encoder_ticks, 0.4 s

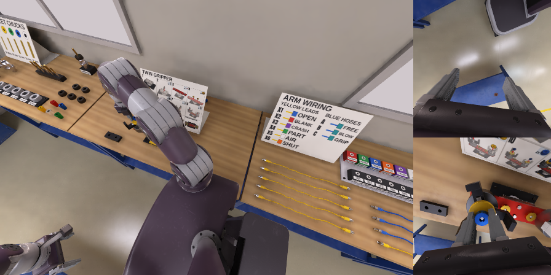R joints 24 41 23 68 0 47 -140, 506 -387 165, 0 0 -100, -90 -44 0, 27. L joints 1 16 41 99 0 24 56, 398 195 146, 0 0 -100, -84 54 0, 89. Torso joints 820. Base. Head -69 61. Camera -33 -63 828, 17 -46 -87, -93 -36 0
2321,2520,2311,2826,2048,2580,450,27,2061,2227,2516,3178,2048,2317,2689,89,820,0,0,2048,1261,2738

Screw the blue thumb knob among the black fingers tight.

2321,2520,2311,2825,2047,2581,1002,0,2061,2227,2516,3179,2048,2317,2689,89,820,0,0,2048,1262,2738
